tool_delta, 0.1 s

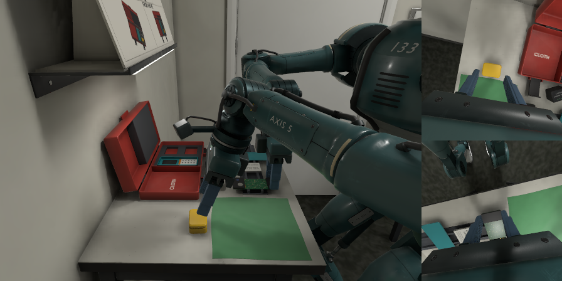R 147 349 537, 0 100 0, -2 0 -100, 41. L -15 309 409, -34 94 1, 2 0 100, 54. Base. Camera 378, 0 42 91, 100 1 0

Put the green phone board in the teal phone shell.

R500500493500500500494 B500500500
